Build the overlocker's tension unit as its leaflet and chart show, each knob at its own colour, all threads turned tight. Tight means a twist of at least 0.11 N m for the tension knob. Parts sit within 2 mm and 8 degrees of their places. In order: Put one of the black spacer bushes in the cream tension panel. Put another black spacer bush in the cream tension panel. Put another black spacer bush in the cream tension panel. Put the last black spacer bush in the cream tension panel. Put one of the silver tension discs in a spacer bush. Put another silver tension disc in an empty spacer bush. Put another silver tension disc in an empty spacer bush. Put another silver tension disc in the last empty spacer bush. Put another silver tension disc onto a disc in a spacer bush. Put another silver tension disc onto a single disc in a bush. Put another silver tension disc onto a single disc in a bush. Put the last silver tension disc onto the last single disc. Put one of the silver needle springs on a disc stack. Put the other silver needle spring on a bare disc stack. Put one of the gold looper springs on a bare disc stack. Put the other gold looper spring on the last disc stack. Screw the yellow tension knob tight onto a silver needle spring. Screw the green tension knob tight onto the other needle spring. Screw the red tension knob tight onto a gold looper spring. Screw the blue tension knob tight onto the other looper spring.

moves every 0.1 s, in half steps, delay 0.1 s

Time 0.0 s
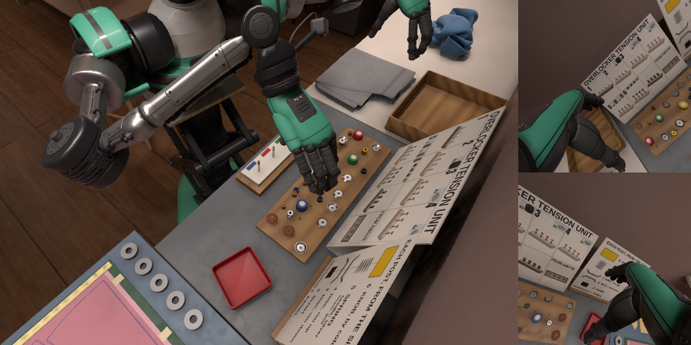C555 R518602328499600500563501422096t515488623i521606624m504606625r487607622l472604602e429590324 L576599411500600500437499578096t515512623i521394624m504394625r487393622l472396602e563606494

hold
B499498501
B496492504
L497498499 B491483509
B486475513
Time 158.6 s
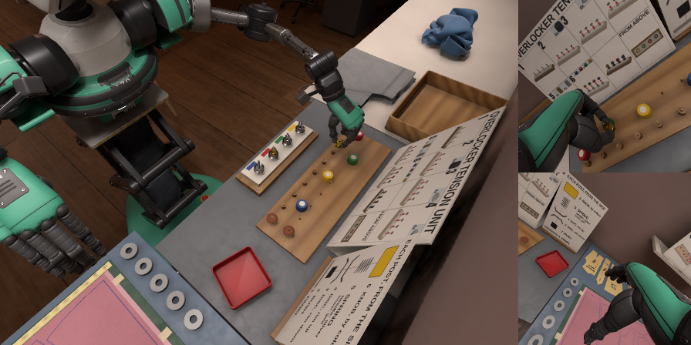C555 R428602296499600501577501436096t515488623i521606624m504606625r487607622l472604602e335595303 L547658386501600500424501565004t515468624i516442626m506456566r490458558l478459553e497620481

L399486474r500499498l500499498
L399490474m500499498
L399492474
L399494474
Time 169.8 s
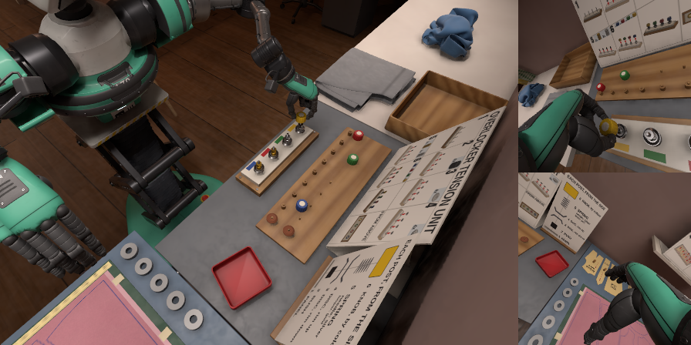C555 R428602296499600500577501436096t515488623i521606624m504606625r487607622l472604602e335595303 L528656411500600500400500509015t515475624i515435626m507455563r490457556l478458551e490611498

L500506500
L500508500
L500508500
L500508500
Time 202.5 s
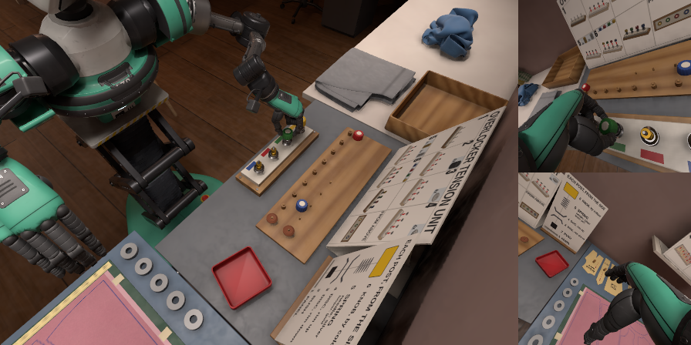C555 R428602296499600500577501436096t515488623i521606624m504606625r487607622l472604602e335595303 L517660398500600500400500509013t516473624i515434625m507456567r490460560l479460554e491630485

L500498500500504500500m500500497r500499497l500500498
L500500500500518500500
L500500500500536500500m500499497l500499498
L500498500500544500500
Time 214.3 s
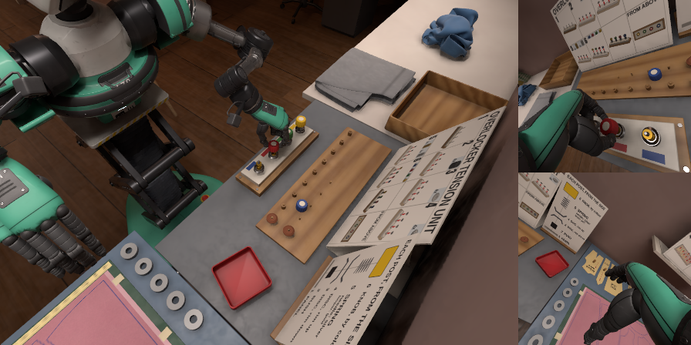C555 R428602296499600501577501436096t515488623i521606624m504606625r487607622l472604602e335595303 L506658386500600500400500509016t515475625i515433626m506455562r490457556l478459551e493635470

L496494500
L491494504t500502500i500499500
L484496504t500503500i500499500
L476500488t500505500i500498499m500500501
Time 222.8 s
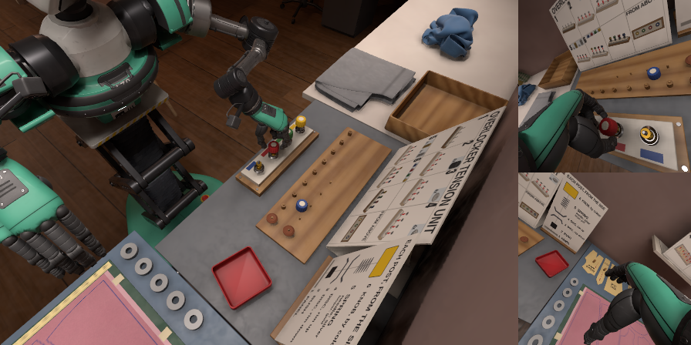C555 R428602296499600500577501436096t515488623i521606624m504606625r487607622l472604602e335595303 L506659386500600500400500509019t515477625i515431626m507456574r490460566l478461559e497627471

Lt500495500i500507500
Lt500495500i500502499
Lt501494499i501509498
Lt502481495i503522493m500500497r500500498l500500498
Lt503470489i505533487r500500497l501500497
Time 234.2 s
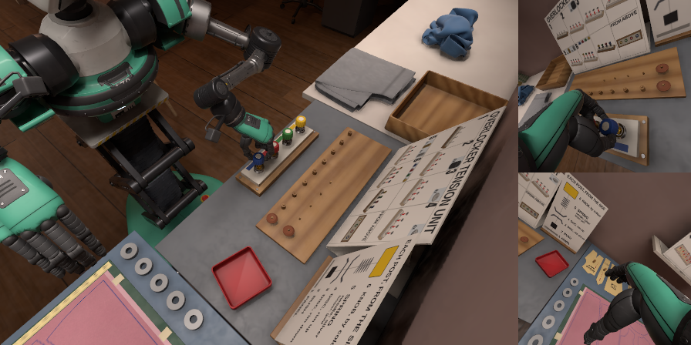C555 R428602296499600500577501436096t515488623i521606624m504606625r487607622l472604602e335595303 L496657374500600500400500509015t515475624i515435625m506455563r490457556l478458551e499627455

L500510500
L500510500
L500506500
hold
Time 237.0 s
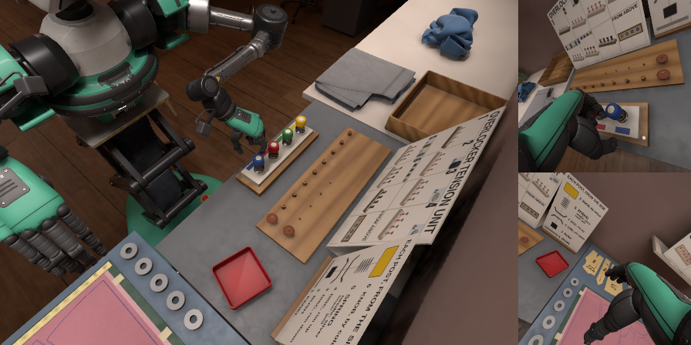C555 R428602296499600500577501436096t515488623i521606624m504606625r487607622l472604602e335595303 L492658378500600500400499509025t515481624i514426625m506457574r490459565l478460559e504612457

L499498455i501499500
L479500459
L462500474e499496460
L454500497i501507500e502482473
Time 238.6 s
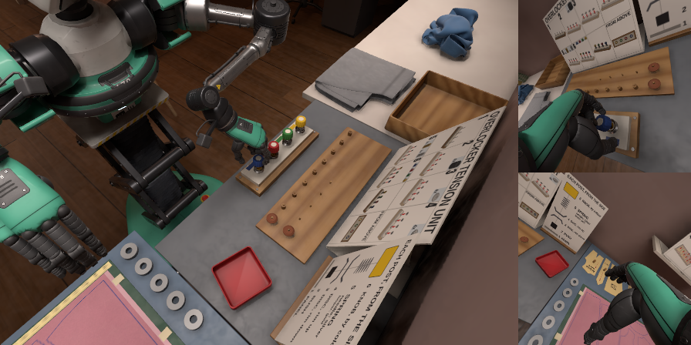C555 R428602296499600501577501436096t515488623i521606624m504606625r487607622l472604602e335595303 L489658370500600500400500509028t515481624i515419626m506457574r490459566l479461560e505604447

L460500523i500507499e501488497
L472502544i499508499e505478517
L497502551e507484538
L520500544i498499500e504490548
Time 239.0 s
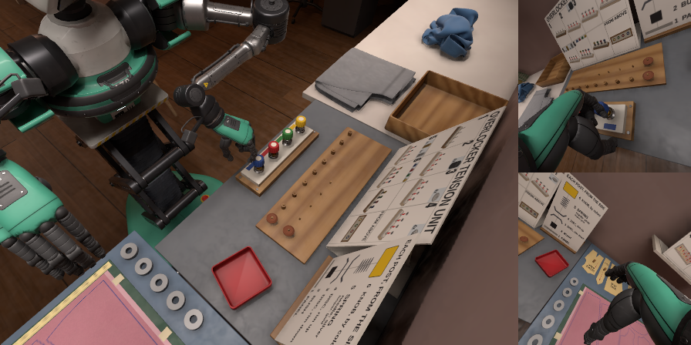C555 R428602296499600501577501436096t515488623i521606624m504606625r487607622l472604602e335595303 L484658376500600500400500510023t515481624i516430624m506457574r490459566l479461560e505601450

L536502526i498497501
L543502504i498496501
L537500479i499496501
L521498461i500497500
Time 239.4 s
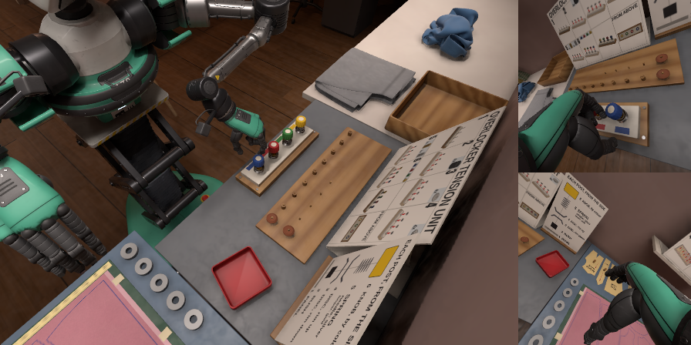C555 R428602296499600500577501436096t515488623i521606624m504606625r487607622l472604602e335595303 L492658377500600500400500509025t515481624i514424626m506457574r490459566l479461560e506600456

L499498455
L477500460
L461500477i502504500
L452500498i502506500e498500473
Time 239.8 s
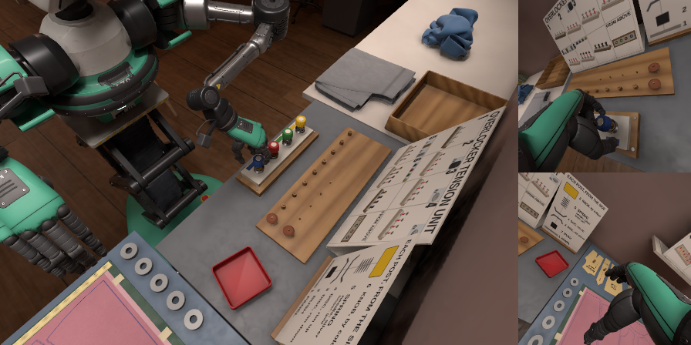C555 R428602296499600501577501436096t515488623i521606624m504606625r487607622l472604602e335595303 L488658370500600500400500509028t515481624i516419626m506457574r490459566l479461560e505601447

L458502524i501508500e500498496
L472502542i499509499
L497502551
L521502546i498500500
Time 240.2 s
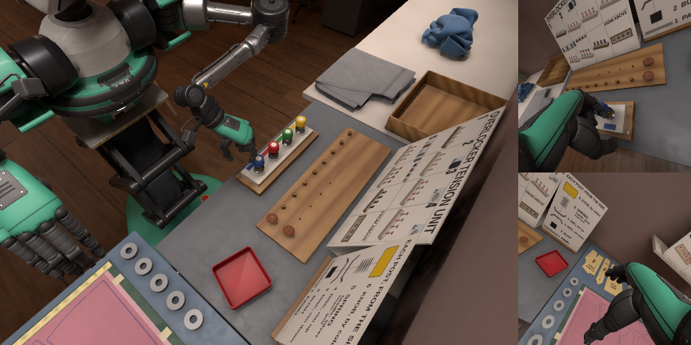C555 R428602296499600501577501436096t515488623i521606624m504606625r487607622l472604602e335595303 L484658376500600500400500509023t515481624i516430625m506457574r490459566l479461560e505601450

L536502524i499497500
L542500502i499496500
L534498478i500496500
L524498464
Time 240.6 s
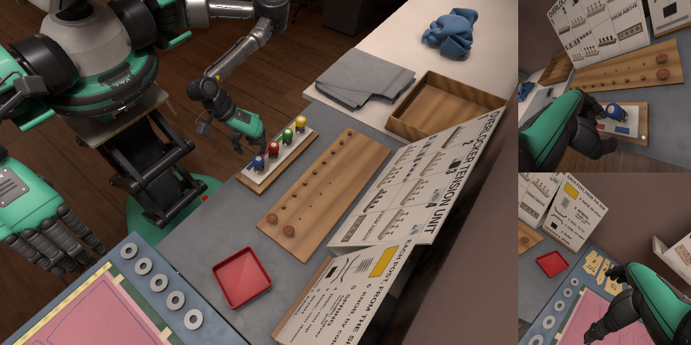C555 R428602296499600500577501436096t515488623i521606624m504606625r487607622l472604602e335595303 L492658378500600500400500509025t515481624i514426625m506457574r490459566l479461560e506601456

L519500467i501498501
L516500481e501492491
L510500494i500501500
Li500501500
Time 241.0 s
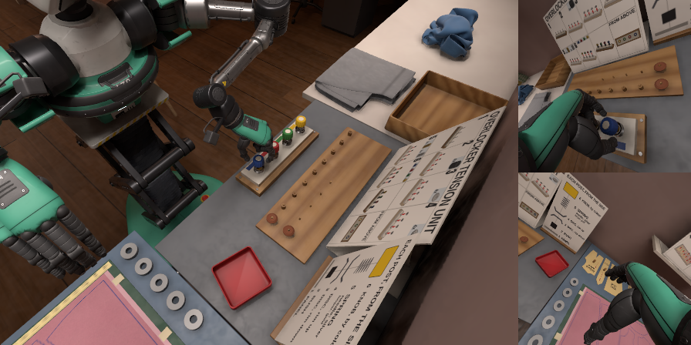C555 R428602296499600501577501436096t515488623i521606624m504606625r487607622l472604602e335595303 L495658373500600500400500509026t515481624i515424626m506457574r490459566l479461560e506600453

hold
hold
hold
L491500506
L483500507
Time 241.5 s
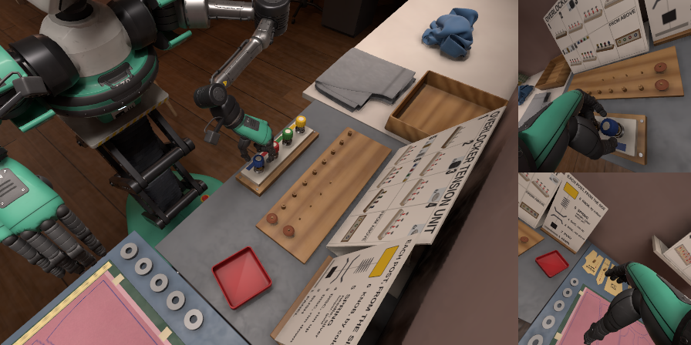C555 R428602296499600501577501436096t515488623i521606624m504606625r487607622l472604602e335595303 L495658374500600500400500509026t515481624i515424626m506457574r490459566l479461560e506600453

L477498490
L469498472
L459500480i500505499
L452502500i500509499
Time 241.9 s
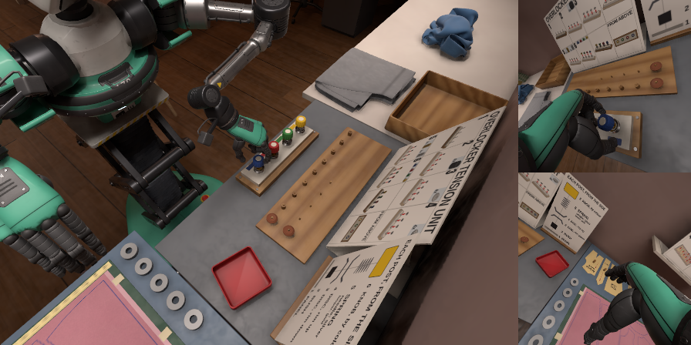C555 R428602296499600500577501436096t515488623i521606624m504606625r487607622l472604602e335595303 L489658370500600500400500509029t515481624i515416626m506457574r490459566l479461560e505601447

L460502529i500512499
L477502550i499512499
L508502557e504494548
L532502541i498500500e504488552
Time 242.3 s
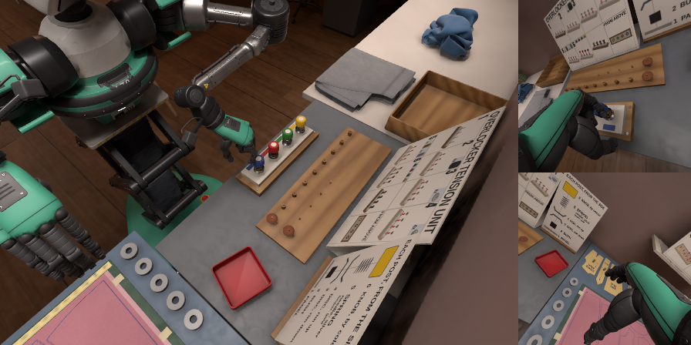C555 R428602296499600501577501436096t515488623i521606624m504606625r487607622l472604602e335595303 L484658378500600500400500509023t515481624i516430625m506457574r490459566l479461560e505601452

L543500511i499497500
L542500485i500496500
L527498465
L512498456i500497501
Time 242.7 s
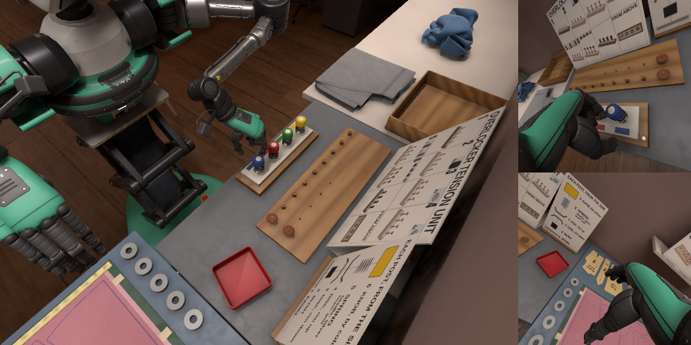C555 R428602296499600500577501436096t515488623i521606624m504606625r487607622l472604602e335595303 L493658377500600500400500509026t515481624i514424625m506457574r490459566l479461560e506600455

L510504472
L517508495
hold
L506500504
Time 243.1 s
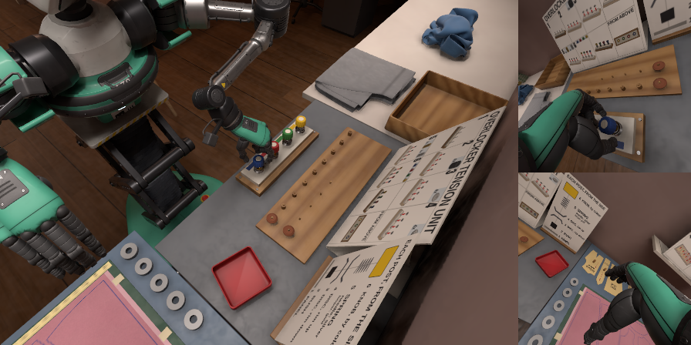C555 R428602296499600501577501436096t515488623i521606624m504606625r487607622l472604602e335595303 L495659373500600500400500509026t515481624i515424626m506457574r490459566l479461560e505601453

hold
Lt500495500i500506500
hold
Li500506500
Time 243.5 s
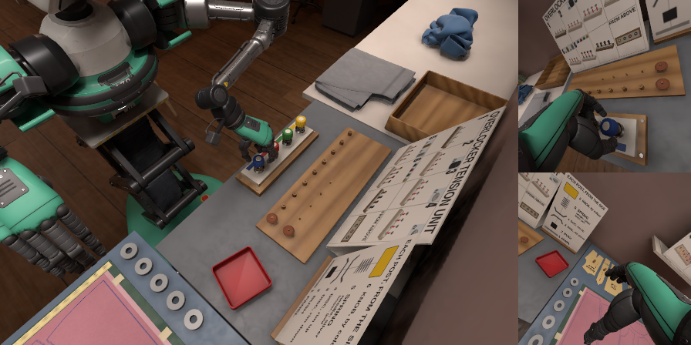C555 R428602296499600500577501436096t515488623i521606624m504606625r487607622l472604602e335595303 L496659374500600500400500509022t515479624i515427626m506457574r490459566l479461560e505601453

Lt500496500i500507499
Li500507500
Lt500501500i500502500
Lt501489497i502513496m500500499r500500499l500500499
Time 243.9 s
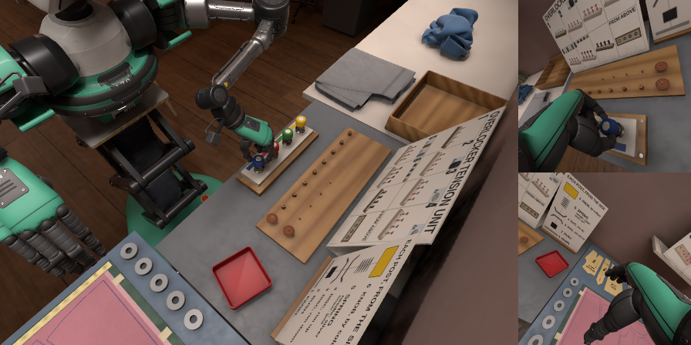C555 R428602296499600501577501436096t515488623i521606624m504606625r487607622l472604602e335595303 L496659374500600500400500509015t515475624i515433625m506457573r490459566l479461559e505601453

L498500501t502476493i504524491m500500497r500500497l500500497
Lt503467488i506532486l501500497
Lm500500497r500500497
Lt503467488i506532486m500500497r500500497l501499497
Lt504468488m500500497
Lt504471490i506529488m500500497r500500497l500500498
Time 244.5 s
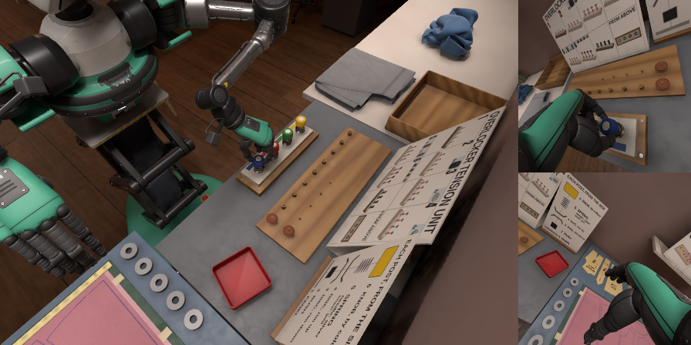C555 R428602296499600500577501436096t515488623i521606624m504606625r487607622l472604602e335595303 L496659374500600500400500509014t515474624i515434625m506457569r491460561l479461555e505601453

Lt503478493i504523492m500500497r499500497l500500498
Lt502486497i503515496m500500497l500500498
L498498501500510500500m500500497r500499497l500499498
L500498500500530500500t502485496i502516495m500500497r500499498
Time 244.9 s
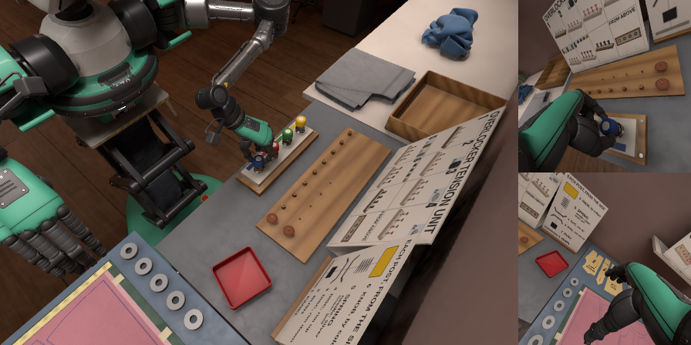C555 R428602296499600501577501436096t515488623i521606624m504606625r487607622l472604602e335595303 L495659374500600500401500512015t515474624i516433625m507457565r490460558l479460552e506601454

L500500500500544500500t501484496i502518495m500499498l500499499e500488543
L500500500500546500500r500499499l500499499
L500498500498546501500t500483495i503519494m500499499
L500498500498546501500r500499499
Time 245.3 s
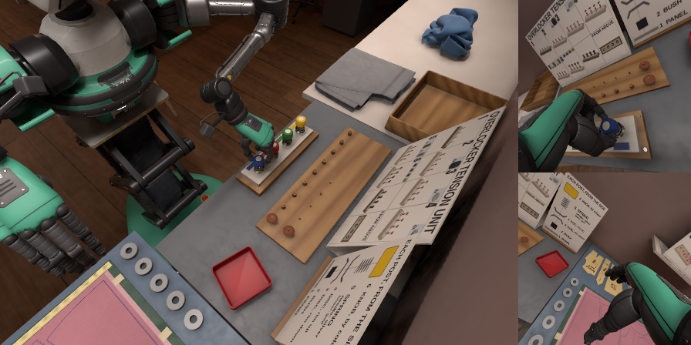C555 R428602296499600500577501436096t515488623i521606624m504606625r487607622l472604602e335595303 L496659374500600501408499539015t517474624i515433625m507456563r490458557l478459551e505599464

L498500501499546498500t499482495i503520494r499498499l500499500
L500500500499544498500t499481494i503521493
L500498500498544501500t499480494e492488538
L500498500499546503500i504522493
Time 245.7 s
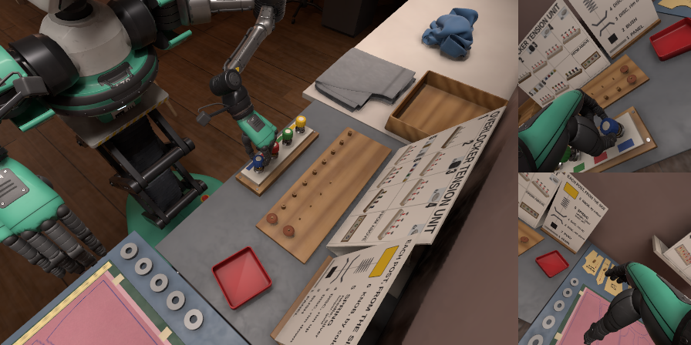C555 R428602296499600501577501436096t515488623i521606624m504606625r487607622l472604602e335595303 L496659374500600500426500568015t517474624i515434625m507455562r490457556l478458551e504598472

L500498500500546500500t499477493i504525491
L500498500500546500500t500473491i505528489
L498498501500546500500t500470489i506531487
L500498500498544501500t500468488i506533486
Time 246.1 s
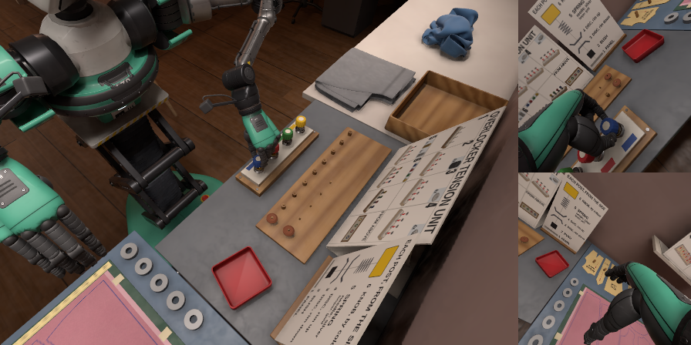C555 R428602296499600501577501436096t515488623i521606624m504606625r487607622l472604602e335595303 L496659374500600501457499590014t518473624i515434625m507455562r490457556l478458551e502597479

L500498500498544501500
L498498501500546500500
L498498501500540500500
L498498501500528500500
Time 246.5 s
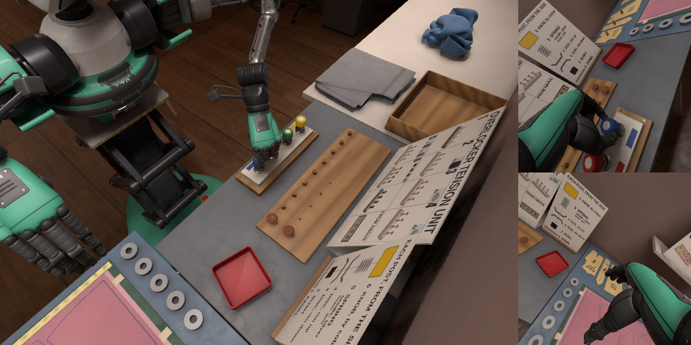C555 R428602296499600500577501436096t515488623i521606624m504606625r487607622l472604602e335595303 L496659374500600500484500599014t518473624i515434625m507455562r490457556l478458551e501597481

L498498501500520500500
L497498499500516500500t497469488i506533485
L497498499500516500500
L498498501500516500500
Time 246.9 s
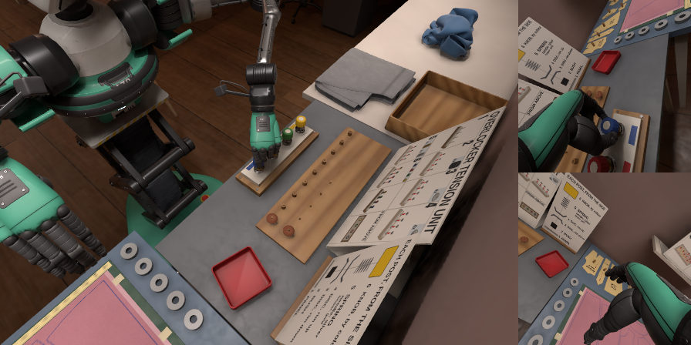C555 R428602296499600500577501436096t515488623i521606624m504606625r487607622l472604602e335595303 L496659374500600500498500600013t519473624i515434625m507455562r490457556l478458551e501597481

L498498501500516500500e501494497
L498498501500516500500t495469487
L498498501500516500500
L498498501500498500500
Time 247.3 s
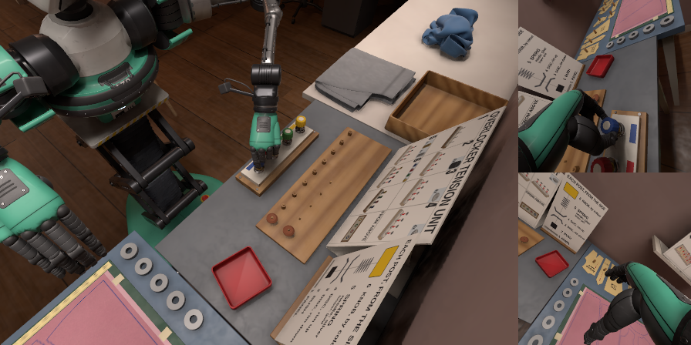C555 R428602296499600501577501436096t515488623i521606624m504606625r487607622l472604602e335595303 L496659374500600500511500599013t519473624i515434625m507455562r490457556l478458551e502596480

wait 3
Lt495470488i506534485
Lt497475491i505528489
L500500500t498490497i502511497
Lt500501500i499500500
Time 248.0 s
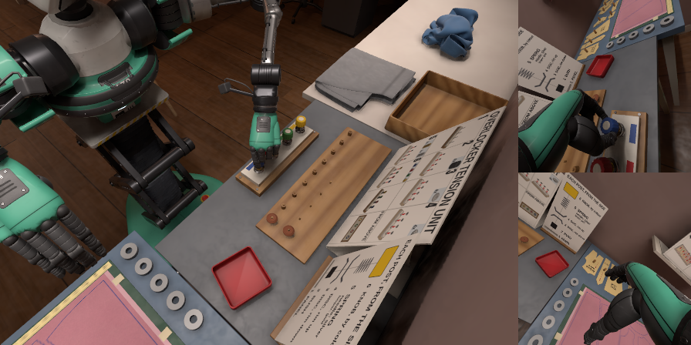C555 R428602296499600501577501436096t515488623i521606624m504606625r487607622l472604602e335595303 L496659374500600500506500600014t518473624i515434625m507455562r490457556l478458551e502596480

Li500499500
L500498500t499501500i500498500
L500496500t499502500i500498500
L500492500t499505500i500496500m500500501r500501501l500500501
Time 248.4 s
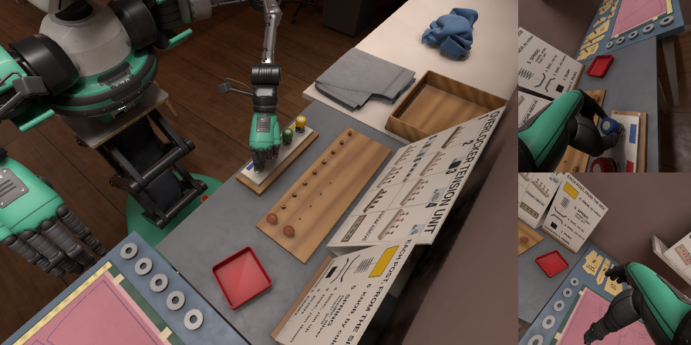C555 R428602296499600500577501436096t515488623i521606624m504606625r487607622l472604602e335595303 L496659374500600500507500600017t519476624i515431626m507455562r490457556l478458551e502596480

L498476501t498509500i501493500m500501506r500502504l501502503
L499458503t497506500i500494500r500501503l501503504
L498434512m500500506r500502506l500501504
L495416524m500500506r500500504l500501502
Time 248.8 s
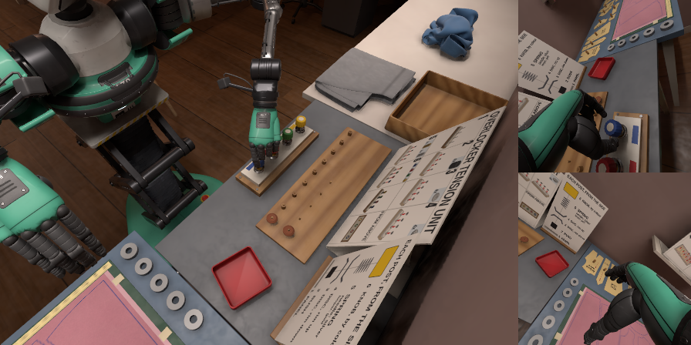C555 R428602296499600501577501436096t515488623i521606624m504606625r487607622l472604602e335595303 L495651374500600500507500600028t516483624i515424626m507456569r490459560l478460555e501594482

L490412539m500500505r500500504l500500502
L487422548r500500502
L490440545m500500502r500500502l501500502
L493460535t500499500r500500502
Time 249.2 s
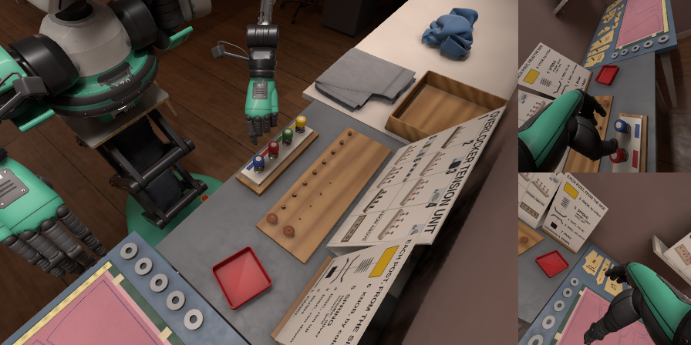C555 R428602296499600501577501436096t515488623i521606624m504606625r487607622l472604602e335595303 L494635382500600500507500600028t515483624i515424626m507456573r490459564l478460557e497591491

L496480521l500500502
Lr500501501l500500502
L500498500
hold
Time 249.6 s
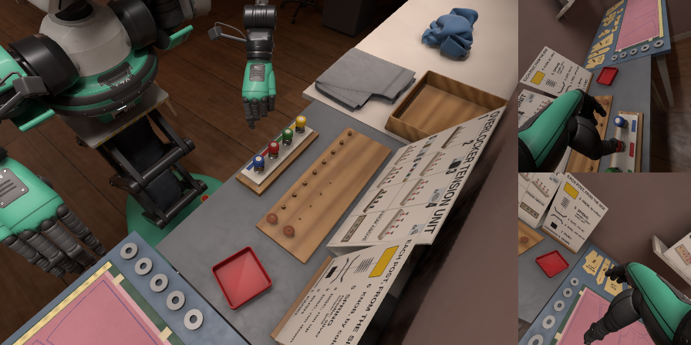C555 R428602296499600501577501436096t515488623i521606624m504606625r487607622l472604602e335595303 L493632386500600500507500600028t515483624i515424626m507456574r490460566l478461560e495591494

hold
hold
hold
hold
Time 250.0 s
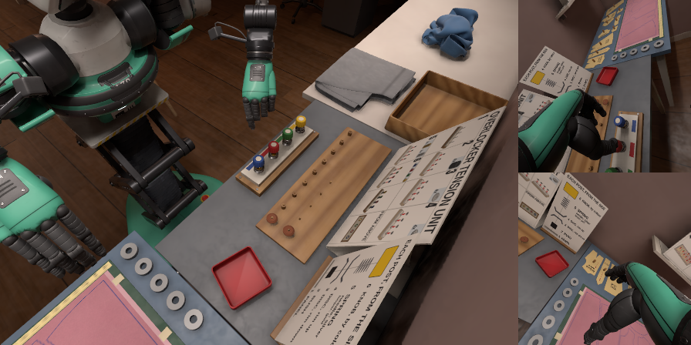C555 R428602296499600500577501436096t515488623i521606624m504606625r487607622l472604602e335595303 L493631386500600500507500600027t515483624i515424626m507456574r490460566l478461560e495591493

hold
hold
hold
hold
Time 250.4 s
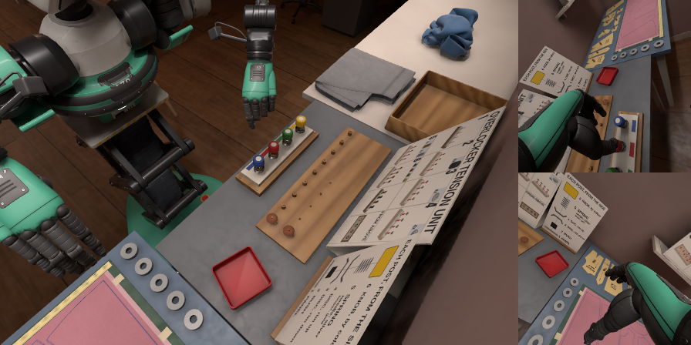C555 R428602296499600500577501436096t515488623i521606624m504606625r487607622l472604602e335595303 L493631386500600500507500600027t515483624i515424626m507456574r490460566l478461560e495591493

done
